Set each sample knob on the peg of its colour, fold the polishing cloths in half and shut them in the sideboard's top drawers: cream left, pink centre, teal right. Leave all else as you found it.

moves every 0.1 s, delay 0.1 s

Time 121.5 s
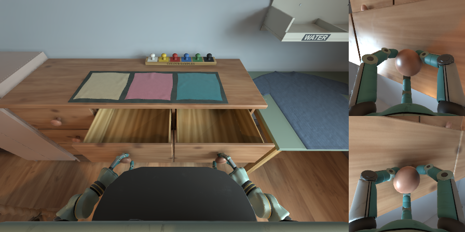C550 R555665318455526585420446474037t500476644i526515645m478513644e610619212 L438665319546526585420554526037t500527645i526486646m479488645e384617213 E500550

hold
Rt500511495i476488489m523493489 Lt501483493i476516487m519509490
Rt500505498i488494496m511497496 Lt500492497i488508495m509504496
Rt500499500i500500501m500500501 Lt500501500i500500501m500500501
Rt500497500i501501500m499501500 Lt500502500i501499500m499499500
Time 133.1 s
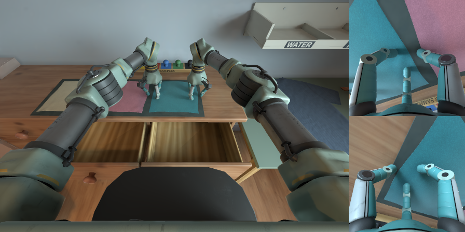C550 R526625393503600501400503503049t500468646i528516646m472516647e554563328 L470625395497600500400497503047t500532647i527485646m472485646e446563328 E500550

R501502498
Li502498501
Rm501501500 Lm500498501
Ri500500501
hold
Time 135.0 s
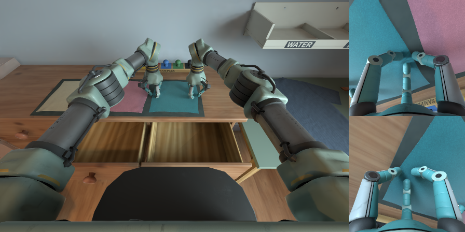C550 R525625393503600500400503503023t500478646i516509645m484509645e552563328 L471626395496600500400496503017t500519645i514492644m487492644e447563328 E500550

Rt500521489i477487486m523487485 L501499497t500487494i485509491m514508491
R498502497t500524486i473484480m528484479 Li484509490m516509490
Rt500517491i480489486m520489485 L501499497t500483490i480512485m520511485
R499499497t500514493m519491487 L501499496t500485492i481510487
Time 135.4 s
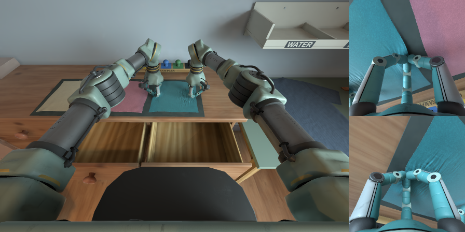C550 R524626393503600500400503503000t500492640i506502639m495501639e552564327 L471626395496600499400496503000t500509641i506498640m495498640e448563327 E500550

R499500497 L501500496m519509487
R498502497t500515491i481490486m520490485 L501502496i481509486m520510486
Ri480490485m521489484 L501503496t500485491i480510485
R497502497t500516490 L501504496m521510485
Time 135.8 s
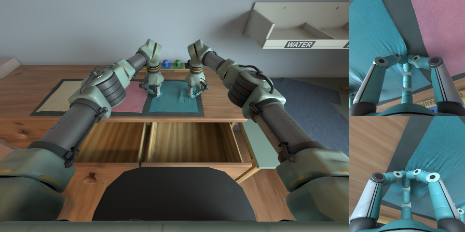C550 R524626393504600500400503503000t500492642i506502640m495501640e551564328 L471626395496600500400496503000t500508642i505498640m495499640e448564328 E500550

Ri480490485 L502503496t500484490m521510484
R497502497 Li479510484
R497503497 L503503496
hold
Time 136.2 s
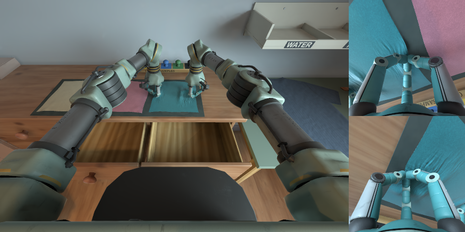C550 R524626394504600500400504503000t500491642i505501641m495501641e550564328 L472626395496600500400496503000t500508642i505499641m495499641e449564328 E500550

R497502497
hold
L502502496
hold
Li479510484
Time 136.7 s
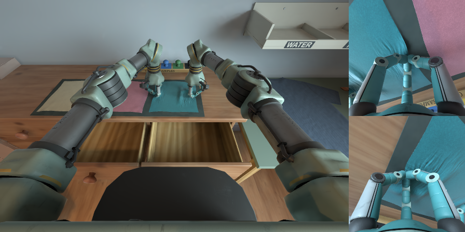C550 R524626394504600500400504503000t500491642i505501641m495501641e550564328 L472626395496600500400496503000t500509642i505499641m495499641e449563328 E500550

hold
Lt500483490
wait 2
R498500497 L501500497m522510483
R498498497 L501498497
R498495497 L501496496
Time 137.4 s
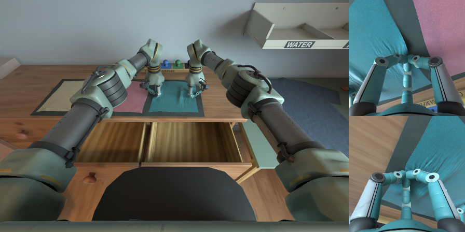C550 R523626394504600500400504503000t500491642i505501641m495501641e550564328 L472626395496600500400496503000t500508643i505499641m495499641e449563328 E500550

R499492497 L500493496t500483489m522511483
R500489497 L499490496i478511483
R500487496i479490484 L499487496t500483489
R501487496 L500486496
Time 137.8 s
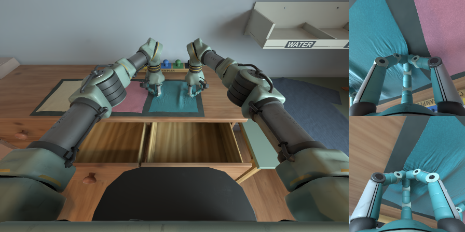C550 R523625393503600500400503503000t500492642i505502641m495501641e551563327 L473625394496600499400496503000t500508643i505498641m495499641e448563327 E500550

R501500497t500496505i504504506m496504506 L499500496
R501504497
R500506497t500498503i502502504m498503504
Rt500504500i498499501m503499501
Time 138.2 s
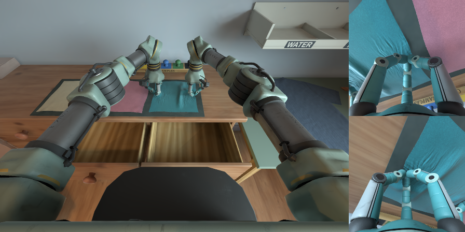C550 R523624393503600500400503503003t500489646i508504645m493504645e551562328 L472624394496600499400496503000t500508643i505499641m495499641e448562328 E500550

Rt500505500i496498500m504498500 L500499496
Rt500505500i496498500m504498500 Lt500503504i503497505m497497505
Rm503498499
Rt500512493i484491490m516491489 Lt500501503i501498504m499498504
